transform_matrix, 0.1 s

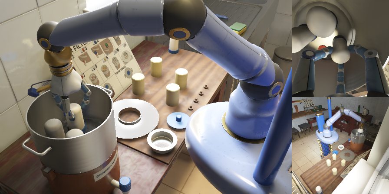R 465 352 246, 4 -6 -100, 73 -68 7, 45, tips 0 -30 146, 29 13 146, -25 16 146. Base. Camera -144 671 805, 54 -57 -62, -73 -68 -1
matrix: 0.683 0.729 0.039 0.465 0.730 -0.681 -0.057 0.352 -0.015 0.067 -0.998 0.246; gripper: 0.045; thumb: 0.000 -0.030 0.146; index: 0.029 0.013 0.146; middle: -0.025 0.016 0.146
base: 0.000 0.000 0.000

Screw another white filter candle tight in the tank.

matrix: 0.624 0.781 0.037 0.465 0.781 -0.621 -0.060 0.352 -0.024 0.066 -0.997 0.252; gripper: 0.047; index: 0.030 0.014 0.146; middle: -0.026 0.017 0.146
